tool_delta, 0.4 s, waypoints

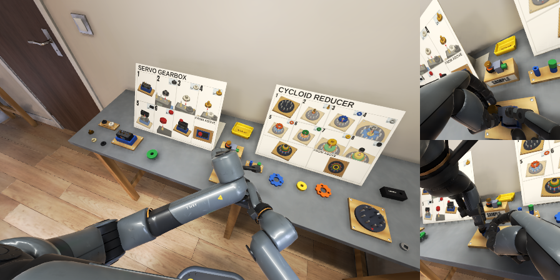R 68 633 288, -77 57 31, 35 -3 94, 0, tips 35 77 94, 30 110 121, 6 40 65, -13 38 59. L 51 612 367, 0 100 0, 11 0 -99, 16, tips 17 -30 124, 25 -62 125, 6 -63 124, -13 -40 67. Base. Camera 671, 0 77 64, 100 0 0

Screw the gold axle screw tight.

R494499503502499503500t500500500i500493502m500500500r500500500 L500500500499500549484t502480492i499508497m500508496r500500496 B500500500
